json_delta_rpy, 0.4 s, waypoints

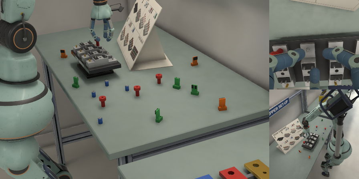R 356 123 136, 1 0 -100, -56 -83 -1, 34, tips 0 -25 147, 22 12 147, -21 13 147. Base. Camera -180 -1578 724, 33 84 -43, 92 -39 -6

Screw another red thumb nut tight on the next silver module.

{"arm": {"position": {"x": 24.7, "y": -145.8, "z": -31.5}, "rotation": {"roll": -0.1, "pitch": 0.2, "yaw": 15.1}, "thumb": {"thumb_x": 0.0, "thumb_y": 0.3, "thumb_z": -0.2}, "index": {"index_x": 0.0, "index_y": 1.0, "index_z": 0.0}, "middle": {"middle_x": -1.3, "middle_y": -0.5, "middle_z": -0.1}}, "base": {"forward": 0.0, "left": 0.2, "turn_left": 0.0}}
